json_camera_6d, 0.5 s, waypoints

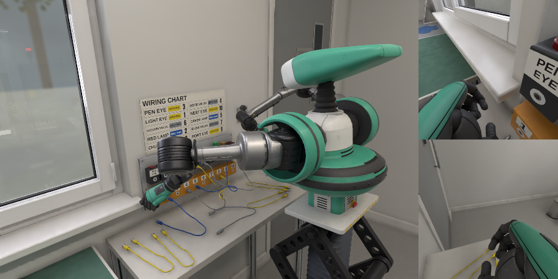R 255 18 1329, -2 68 74, 99 -7 9, 10, tips 17 29 106, 17 65 108, 6 43 74, -10 40 66, -21 39 59. L -239 276 1110, -21 70 68, 87 -18 46, 13, tips 17 -27 107, 17 -67 108, 6 -44 74, -10 -40 66, -22 -39 59. Base. Camera 666, -5 -96 -27
{"right": {"position": [0.255, 0.018, 1.329], "rotation": [-0.111, -0.734, 0.670, 0.994, -0.070, 0.087], "gripper": 0.010, "thumb": [0.017, 0.029, 0.106], "index": [0.017, 0.065, 0.108], "middle": [0.006, 0.043, 0.074], "ring": [-0.010, 0.040, 0.066], "little": [-0.021, 0.039, 0.059]}, "left": {"position": [-0.239, 0.276, 1.110], "rotation": [-0.445, -0.686, 0.576, 0.871, -0.183, 0.456], "gripper": 0.013, "thumb": [0.017, -0.027, 0.107], "index": [0.017, -0.067, 0.108], "middle": [0.006, -0.044, 0.074], "ring": [-0.010, -0.040, 0.066], "little": [-0.022, -0.039, 0.059]}, "base": [0.000, 0.000, 0.000]}

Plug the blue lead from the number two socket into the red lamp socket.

{"right": {"position": [0.255, 0.018, 1.329], "rotation": [-0.111, -0.734, 0.670, 0.994, -0.070, 0.087], "gripper": 0.011, "thumb": [0.017, 0.029, 0.107], "index": [0.017, 0.066, 0.108], "middle": [0.006, 0.044, 0.074], "ring": [-0.010, 0.040, 0.066], "little": [-0.021, 0.040, 0.059]}, "left": {"position": [-0.228, 0.353, 1.153], "rotation": [-0.427, -0.691, 0.583, 0.879, -0.166, 0.448], "gripper": 0.013, "thumb": [0.017, -0.028, 0.107], "index": [0.017, -0.067, 0.108], "middle": [0.006, -0.044, 0.074], "ring": [-0.010, -0.040, 0.066], "little": [-0.021, -0.039, 0.059]}, "base": [0.000, 0.000, 0.000]}
